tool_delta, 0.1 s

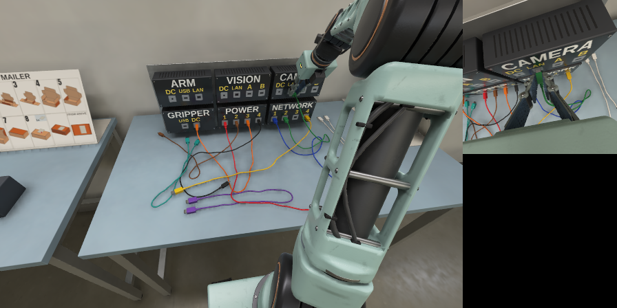R 246 343 686, -8 83 55, 99 0 14, 15. Base. Head -8 45. Camera 558, 0 71 71, 100 0 0

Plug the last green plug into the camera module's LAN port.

R503500501500501500485 B500500500 E500501
